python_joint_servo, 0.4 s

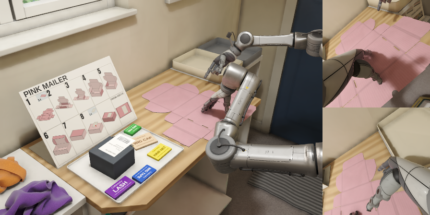R joints 82 68 -85 69 -52 47 -116, 769 -252 898, 5 87 -50, 72 -38 -58, 74, tips 9 -10 133, 16 112 134, 6 47 80, -11 43 71. L joints 69 25 -48 108 60 -103 68, 594 -38 829, -30 0 -95, -92 27 29, 104, tips 15 -32 136, 28 -149 112, 11 -160 116, -18 -151 110. Torso joints 509. Base. Camera 169 1099 1591, 48 -71 -52, -83 -56 0
right.servo_j([1.431, 1.192, -1.477, 1.196, -0.912, 0.827, -2.022])
right.gripper.move(0.074)
right.move_thumb(0.009, -0.010, 0.133)
right.move_index(0.016, 0.112, 0.134)
right.move_middle(0.006, 0.047, 0.080)
right.move_ring(-0.011, 0.043, 0.071)
left.servo_j([1.197, 0.437, -0.839, 1.892, 1.046, -1.805, 1.178])
left.gripper.move(0.104)
left.move_thumb(0.015, -0.032, 0.136)
left.move_index(0.028, -0.149, 0.112)
left.move_middle(0.011, -0.160, 0.116)
left.move_ring(-0.018, -0.151, 0.110)
torso.move(0.509)
base.move(0.000, 0.000, 0.000)

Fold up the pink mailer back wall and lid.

right.servo_j([1.432, 1.191, -1.477, 1.195, -0.912, 0.828, -2.022])
right.move_middle(0.007, 0.047, 0.081)
left.servo_j([1.195, 0.433, -0.836, 1.887, 1.072, -1.814, 1.174])
left.gripper.move(0.091)
left.move_index(0.028, -0.150, 0.111)
left.move_middle(-0.005, -0.151, 0.123)
